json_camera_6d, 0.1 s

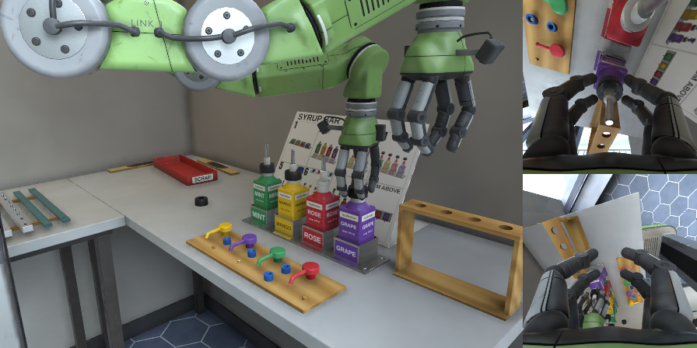R 240 -45 590, 3 96 27, -89 15 -43, 32, tips 18 -24 146, 18 24 146, -18 24 146, -18 -24 147. L 199 29 857, 3 96 27, 56 -24 80, 37, tips 18 27 147, 18 -26 147, -18 -26 147, -18 27 147. Base. Camera 1220, -3 -96 -27
{"right": {"position": [0.240, -0.045, 0.590], "rotation": [0.456, 0.223, -0.861, -0.889, 0.147, -0.433], "gripper": 0.032, "thumb": [0.018, -0.024, 0.146], "index": [0.018, 0.024, 0.146], "middle": [-0.018, 0.024, 0.146], "ring": [-0.018, -0.024, 0.147]}, "left": {"position": [0.199, 0.029, 0.857], "rotation": [-0.830, -0.128, 0.542, 0.557, -0.236, 0.796], "gripper": 0.037, "thumb": [0.018, 0.027, 0.147], "index": [0.018, -0.026, 0.147], "middle": [-0.018, -0.026, 0.147], "ring": [-0.018, 0.027, 0.147]}, "base": [0.000, 0.000, 0.000]}

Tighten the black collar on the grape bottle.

{"right": {"position": [0.239, -0.045, 0.590], "rotation": [0.456, 0.222, -0.862, -0.889, 0.147, -0.433], "gripper": 0.032, "thumb": [0.018, -0.024, 0.146], "index": [0.018, 0.025, 0.146], "middle": [-0.018, 0.023, 0.146], "ring": [-0.018, -0.024, 0.147]}, "left": {"position": [0.200, 0.029, 0.857], "rotation": [-0.824, -0.132, 0.551, 0.566, -0.234, 0.790], "gripper": 0.035, "thumb": [0.018, 0.024, 0.147], "index": [0.018, -0.024, 0.147], "middle": [-0.018, -0.024, 0.147], "ring": [-0.018, 0.024, 0.147]}, "base": [0.000, 0.000, 0.000]}
